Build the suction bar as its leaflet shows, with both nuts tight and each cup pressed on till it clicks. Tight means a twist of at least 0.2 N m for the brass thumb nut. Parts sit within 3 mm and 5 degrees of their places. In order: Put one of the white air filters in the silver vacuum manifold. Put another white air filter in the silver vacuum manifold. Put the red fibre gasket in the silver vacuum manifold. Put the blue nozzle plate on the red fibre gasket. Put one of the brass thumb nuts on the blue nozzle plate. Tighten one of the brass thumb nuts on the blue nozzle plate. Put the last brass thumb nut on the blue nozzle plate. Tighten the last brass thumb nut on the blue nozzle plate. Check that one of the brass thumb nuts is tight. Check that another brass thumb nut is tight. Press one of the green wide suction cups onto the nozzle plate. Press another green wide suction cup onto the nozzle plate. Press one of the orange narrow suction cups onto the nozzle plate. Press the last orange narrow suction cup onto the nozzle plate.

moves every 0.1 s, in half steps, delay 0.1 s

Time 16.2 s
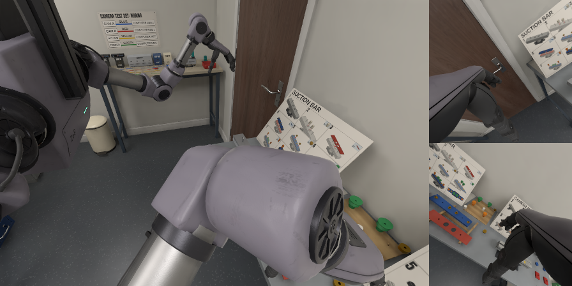C538 R536578281500600500597500526096t515488623i526605624m505606625r484606622l460602603e456570229 L511579495500600500403500474096t515512623i526395624m505394625r484394622l460398603e440590465

hold
Rm500498500
Rm500481499r501490501l500498501
Rm500456485r504458494l505476507
Rm500446462r505437467l511447495
Ri500499500m500460457r503451447l512441467
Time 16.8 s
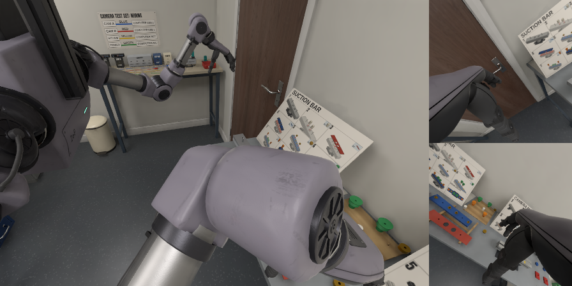C538 R536578281500600500597500526080t515488623i526605624m505560608r488561613l467573609e456570229 L511579495500600500403500474096t515512623i526395624m505394625r484394622l460398603e440590465

Rm500484470r501479455l507464454
Rm500496488l501491467
Ri500501500m500499494r500500493l499502486
Rm500500496l500501494
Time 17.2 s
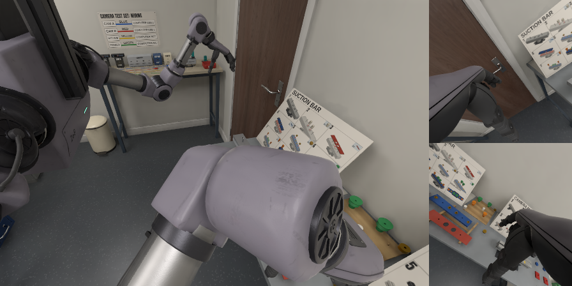C538 R536578281500600500597500526071t515488623i526605624m505543578r489540567l473538563e456570229 L511579495500600500403500474096t515512623i526395624m505394625r484394622l460398603e440590465

R500494500m500500497e500494500 L500494500
R500480500e500480500 L500480500e500480500
R500466500e500466500 L500466500e500466500
R500462500e500462500 L500462500e500462500
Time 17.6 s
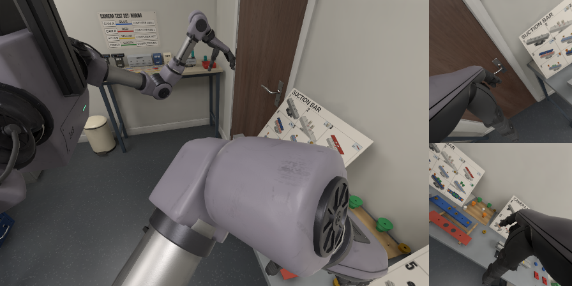C538 R536574281500600500597500526072t515488623i526605625m505543575r489540566l473538560e457566229 L511574495500600500403500474096t515512623i526395624m505394625r484394622l460398603e440586465

R500466500e500464500 L500466500e500464500
R500480500e500478500 L500480500e497478499
hold
hold
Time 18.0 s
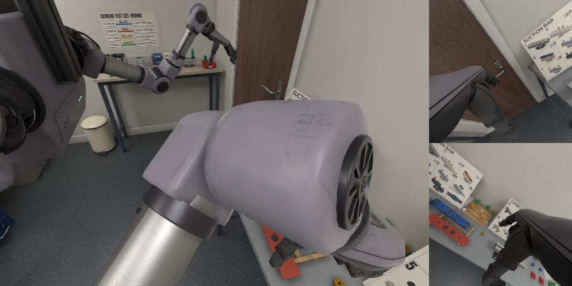C538 R536570281500600500597500526072t515488623i526605625m505543575r489540566l473538560e456561229 L511570495500600500403500474096t515512623i526395624m505394625r484394622l460398603e440581465

hold
hold
hold
B499499503
B498496510
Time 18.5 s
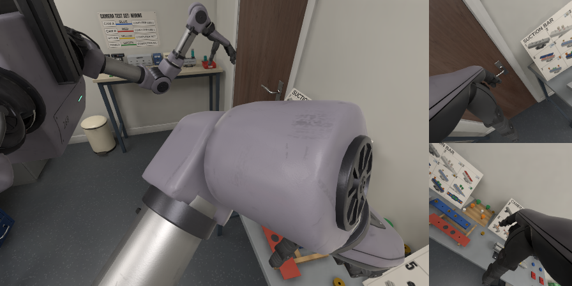C538 R536569281500600500597500526072t515488623i526605625m505543575r489540566l473538560e457562229 L510570495500600500404500474096t515512623i526395624m505394625r484394622l460398603e439581465

B496492520
B494488530
B493484539
B491481548
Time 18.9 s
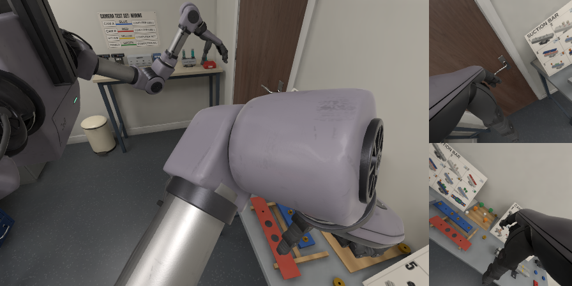C538 R541570288500600500594500534072t515488623i526605625m505543575r489540566l473538560e466562229 L497570499500600500406500466096t515512623i526395624m505394625r484394622l460398603e429581463

B490478556
B489475563
B488472568
B487470575
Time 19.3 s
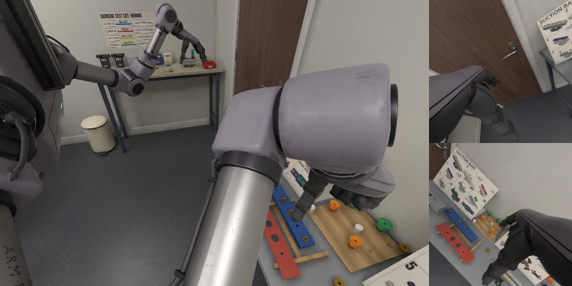C538 R549570305500600500586500551072t515488623i526605625m505543575r489540566l473538560e487562233 L467570504500600500414500449096t515512623i526395624m505394625r484394622l460398603e406581456

B486469578
B486469578
B486468580
B487468580
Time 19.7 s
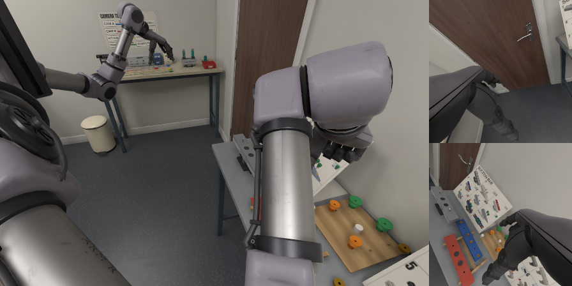C538 R554570328500600499571500570072t515488623i526605625m505543575r489540566l473538560e512562244 L427570501500600500429500430096t515512623i526395624m505394625r484394622l460398603e380581441

B487469576
B487470575
B488472569
B488474565
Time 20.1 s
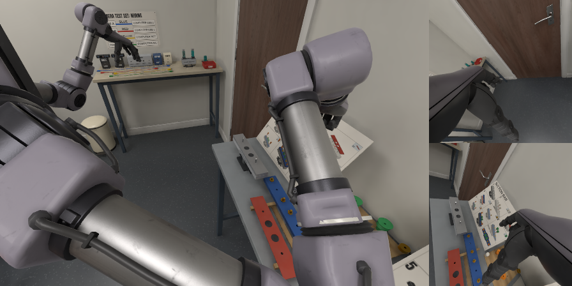C538 R555570350500600499554501584072t515488623i526605625m505543575r489540566l473538560e532562259 L392570491500600500447500415096t515512623i526395624m505394625r484394622l460398603e359581421

B489477558
B491480551
B493483542
B494487531
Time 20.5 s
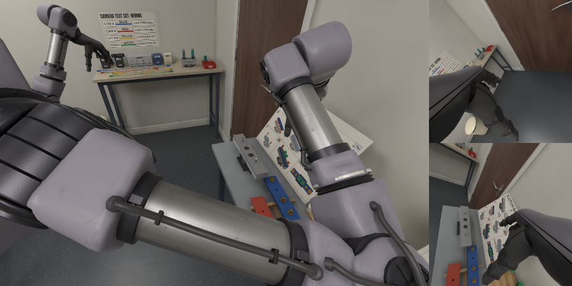C538 R552570366500600500540500592072t515488623i526605625m505543575r489540566l473538560e544562271 L369570479500600500460500408096t515512623i526395624m505394625r484394622l460398603e348581405

B495491523
B498496512
hold
hold
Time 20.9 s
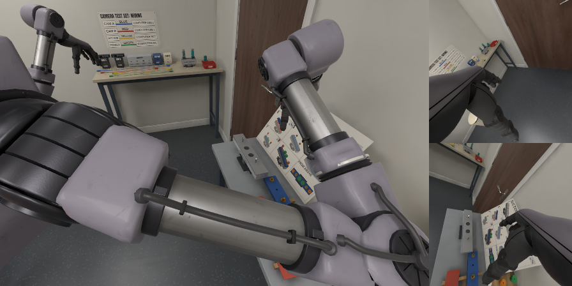C538 R551569370500600500536500593072t515488623i526605625m505543575r489540566l473538560e547562275 L363570475500600500465500406096t515512623i526395624m505394625r484394622l460398603e345581400

hold
hold
hold
R509512503503514505500
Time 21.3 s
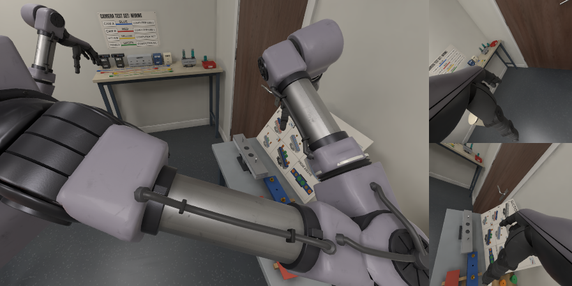C538 R551569370500600500536500593072t515488623i526605625m505543575r489540566l473538560e547562275 L363570475500600500464500407096t515512623i526395624m505394625r484394622l460398603e345581400

R519526507505528511500
R520534508507534510500
R518538509508534509500t500502501i500498501
R517544508510534508500t500505501i499495501
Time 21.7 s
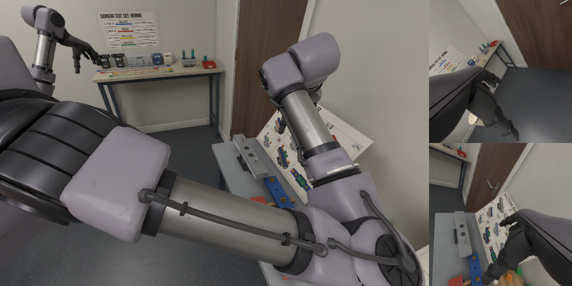C538 R555576372493600506557499582071t515488623i526605625m505543575r489540566l473538560e545568276 L363570475500600500464500407096t515512623i526395624m505394625r484394622l460398603e346581400

R518548505511534505500t500508501i499492501
R515550504512534504500t500510501i499491500
R515556504512534504500t500511501i499490500
R516558499511534502500i499490500
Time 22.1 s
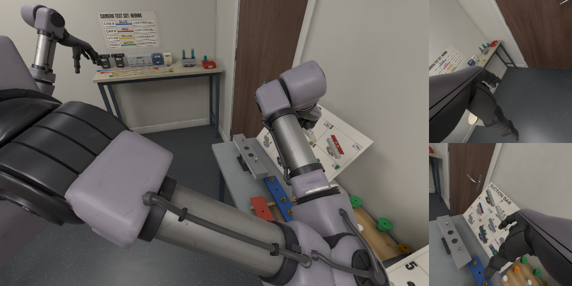C538 R558587374492598517576495565054t515499626i525593626m505543575r489540566l473538560e540578275 L363570475500600500464500407096t515512623i526395624m505394625r484394622l460398603e346581400

R516564494512534504500i499490500
R517566489512534504500t500502498i499490500
R519568485512534504500t500505499i499490500
R518570481512534504500t500509500i499490500
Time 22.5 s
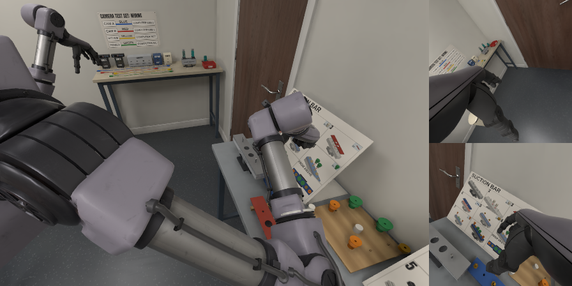C538 R562601372494596528590493543041t515506624i523580626m505543575r489540566l473538560e532589272 L363570475500600500464500407096t515512623i526395624m505394625r484394622l460398603e346581400

R519570475513534506500t500510500i500495500
R522570468513534508500t500510500i500495500
R524568464513532508500t500509500
R525566462513532508500t500501500i500493499m500500499
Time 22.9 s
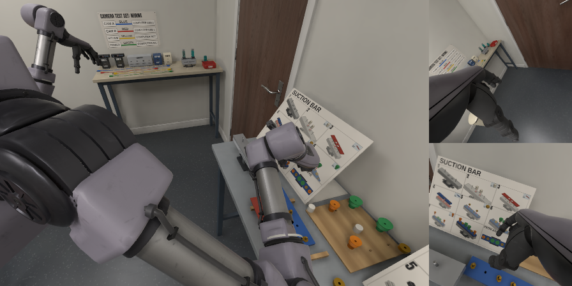C538 R567617366497592538598496518025t515518625i523572626m505543575r489540566l473538560e527592264 L363570475500600500464500407096t515512623i526395624m505394625r484394622l460398603e345581400

R525562459514532510500t501515497i499481495m500500497r500501498l500500498
R529560454517532511500t500501500i500501500m500500499r500501500l500500499
R533556452516530509500t500501500m500500501
R534550451517530508500t499496501r500500501l500500501
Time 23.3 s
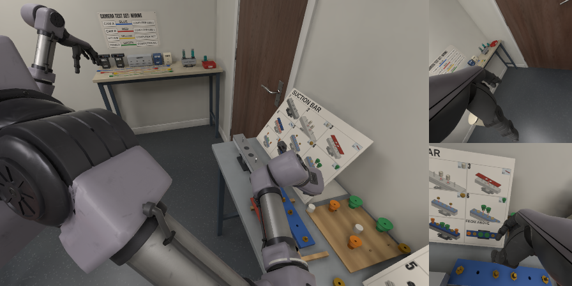C538 R574630357501587549600503494018t515523624i522568625m505543573r489541566l473538559e526588255 L363570475500600500464500407096t515512623i526395624m505394625r484394622l460398603e345581400

R533544452517532508500
R534538453516534506500
R534532461517532503500
R533526466516532499500
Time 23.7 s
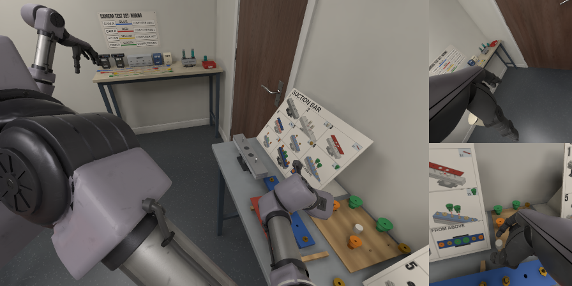C538 R582638347510581558595509471021t515521624i523571626m505543574r489540566l473538559e525586250 L363570475500600500464500407096t515512623i526395624m505394625r484394622l460398603e345581400

R530520473513530498500
R517512486507518500500
hold
hold
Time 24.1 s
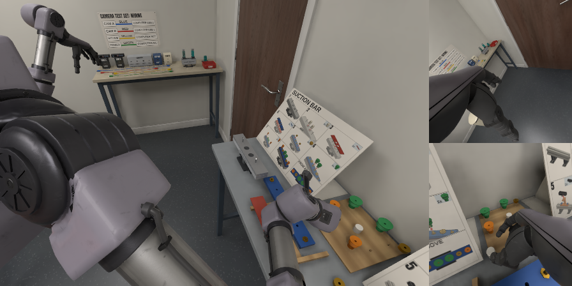C538 R586641344519577561590511458021t515521624i523571626m505543574r489540566l473538559e523589250 L363570475500600500464500407096t515512623i526395624m505394625r484394622l460398603e345581400

hold
R500510507
R498522516
R496530519502502499500
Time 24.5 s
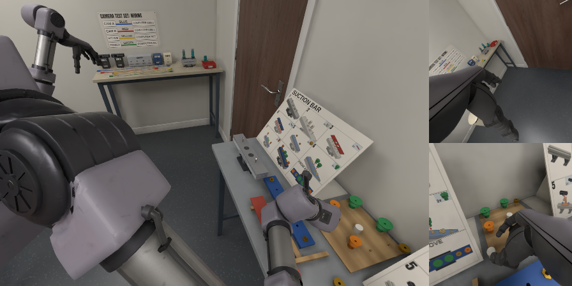C538 R586643345519577561590511459021t515521624i523571626m505543574r489540566l473538559e520593253 L363570475500600500464500407096t515512623i526395624m505394625r484394622l460398603e346581400

R499530517
R501524512499500498500
R503518508
R502510506
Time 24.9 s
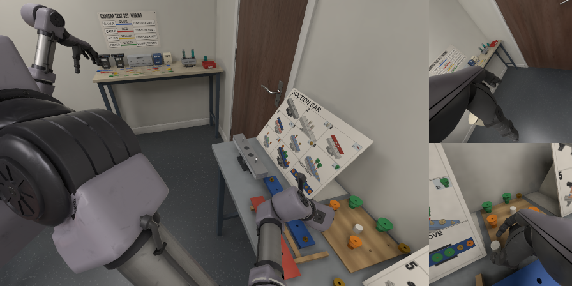C538 R586648348520577561590510458021t515521624i523571626m505543574r489540566l473538559e514601258 L363570475500600500464500407096t515512623i526395624m505394625r484394622l460398603e346581400

hold
hold
Rt500503500i500499500
Rt500506500i499495500
Rt500509500i499492500
